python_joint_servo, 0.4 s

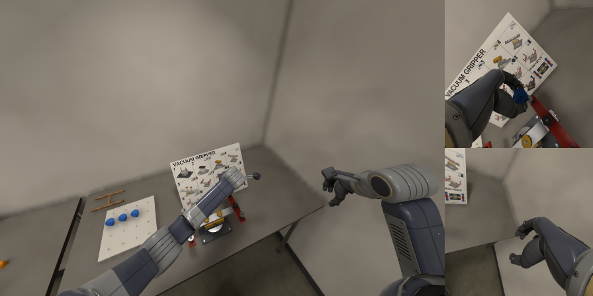R joints 82 51 -54 123 42 -105 27, 393 -391 366, 0 0 -100, 92 -39 0, 44, tips 15 18 124, 24 76 125, 6 76 125, -10 40 66, -22 39 59. L joints -19 46 -34 59 -6 -76 54, 585 -76 185, 0 0 -100, -100 -9 0, 28, tips 16 -24 124, 24 -67 125, 6 -67 125, -11 -43 55, -22 -42 51. Torso joints 777. Base. Camera 120 -8 802, 79 -5 -61, -7 -100 0
right.servo_j([1.436, 0.890, -0.937, 2.149, 0.741, -1.839, 0.476])
right.gripper.move(0.044)
right.move_thumb(0.015, 0.018, 0.124)
right.move_index(0.024, 0.076, 0.125)
right.move_middle(0.006, 0.076, 0.125)
right.move_ring(-0.010, 0.040, 0.066)
right.move_little(-0.022, 0.039, 0.059)
left.servo_j([-0.329, 0.807, -0.598, 1.030, -0.097, -1.333, 0.948])
left.gripper.move(0.028)
left.move_thumb(0.016, -0.024, 0.124)
left.move_index(0.024, -0.067, 0.125)
left.move_middle(0.006, -0.067, 0.125)
left.move_ring(-0.011, -0.043, 0.055)
left.move_little(-0.022, -0.042, 0.051)
torso.move(0.777)
base.move(0.000, 0.000, 0.000)

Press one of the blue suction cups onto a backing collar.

right.move_middle(0.006, 0.077, 0.125)
right.move_little(-0.021, 0.039, 0.059)
left.servo_j([-0.332, 0.805, -0.599, 1.017, -0.100, -1.319, 0.953])
left.gripper.move(0.013)
left.move_thumb(0.018, -0.044, 0.119)
left.move_index(0.022, -0.057, 0.123)
left.move_middle(0.006, -0.058, 0.122)
left.move_ring(-0.010, -0.043, 0.055)
left.move_little(-0.022, -0.041, 0.051)
